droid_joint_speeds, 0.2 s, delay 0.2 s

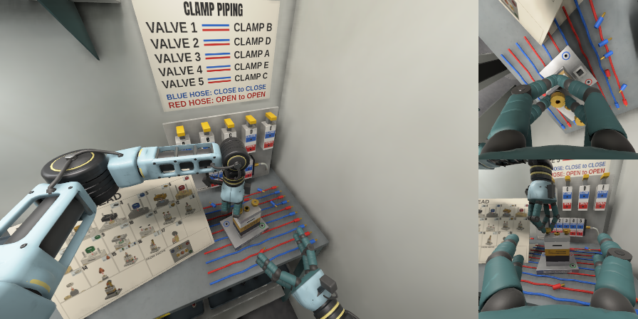R joints -38 37 -22 134 8 10 94, 357 -65 1011, 77 64 7, 64 -77 0, 112, tips 19 -66 131, 19 66 131, -19 66 131, -19 -66 131. L joints 88 30 -91 99 -92 90 66, 457 84 1007, -1 3 -100, 100 -5 -1, 0, tips 19 3 130, 19 -5 130, -19 -15 130, -19 15 129. Torso joints 761. Base. Camera 136 13 1474, 77 12 -62, 16 -99 0

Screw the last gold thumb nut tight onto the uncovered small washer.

[0.00, 0.00, 0.01, 0.03, 0.00, -0.03, 0.00, 0.00, 0.000, 0.000, 0.000, 0.000, 0.000, 0.000, 0.000, 0.000, 0.000, 0.000, 0.000, 0.000, 0.09, -0.06, -0.08, -0.09, 0.08, -0.06, -1.17, 1.00, 0.000, 0.000, 0.000, 0.000, 0.000, 0.000, 0.000, 0.000, 0.000, 0.000, 0.000, 0.000, -0.009, 0.000, 0.000, 0.00]
